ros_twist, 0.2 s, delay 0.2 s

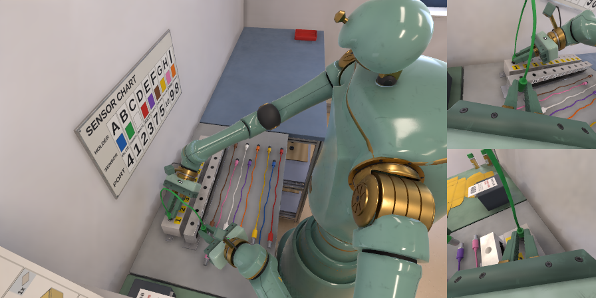R 577 161 79, 21 79 -57, 97 -26 0, 12. L 440 215 116, 78 -46 -42, -50 -86 0, 14. Base. Camera 269 549 836, 20 -67 -72, -97 -24 -5

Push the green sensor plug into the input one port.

right_twist: {linear: {x: 0.000, y: 0.004, z: -0.019}, angular: {x: 0.00, y: 0.00, z: 0.00}}
right_gripper: {position: 0.000}
left_twist: {linear: {x: 0.000, y: 0.000, z: 0.000}, angular: {x: 0.00, y: 0.00, z: 0.00}}
left_gripper: {position: 0.000}
cmd_vel: {linear: {x: 0.000, y: 0.000}, angular: {z: 0.00}}
